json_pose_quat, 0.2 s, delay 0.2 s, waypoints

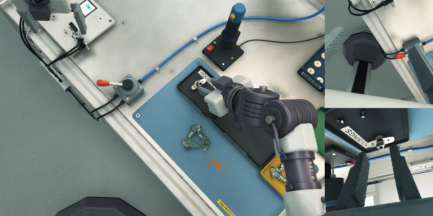R 544 -376 47, 52 39 -76, -60 80 0, 32. L 620 -9 197, 0 0 -100, 0 -100 0, 104. Camera 209 -266 862, 31 1 -95, 3 -100 0
{"right": {"position": [0.544, -0.376, 0.047], "rotation": [0.327, -0.298, 0.890, 0.109], "gripper": 0.032}, "left": {"position": [0.620, -0.009, 0.197], "rotation": [0.001, -1.000, 0.000, 0.001], "gripper": 0.104}}

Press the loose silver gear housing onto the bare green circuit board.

{"right": {"position": [0.549, -0.370, 0.041], "rotation": [0.329, -0.297, 0.889, 0.110]}, "left": {"position": [0.619, -0.009, 0.196], "rotation": [0.000, -1.000, 0.000, 0.000]}}
